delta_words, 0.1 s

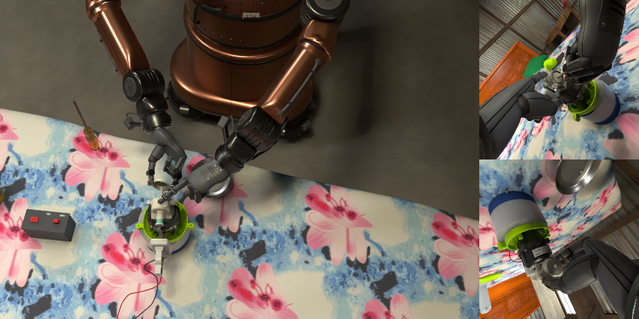R -161 1100 500, -24 13 -96, 86 48 -15, 21, tips 13 17 104, 13 62 105, 5 38 54, -9 36 48. L -89 1116 478, -22 96 -18, 80 28 53, 5, tips 19 -60 89, 23 -122 80, 4 -34 54, -8 -32 49. Camera 1273, 1 89 45, 100 -1 0

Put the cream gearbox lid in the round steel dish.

R away 9 close 15t500505499i501493499m500500500r500500500 L down 3 tipaway 0 close 3t500500500i499506507m500500500r500500500
